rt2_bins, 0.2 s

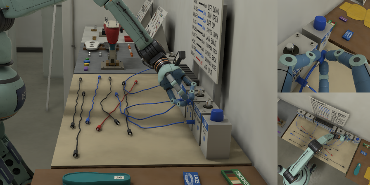R 650 -365 922, 37 -83 -43, -93 -28 -26, 13, tips 0 -15 146, 11 6 144, -13 8 146. Base. Camera 401 -1763 1344, 7 96 -28, 100 -6 2

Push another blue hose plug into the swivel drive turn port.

0 141 132 118 128 122 126 240 128 128 128 128 128 128 128 128 128 128 128 128
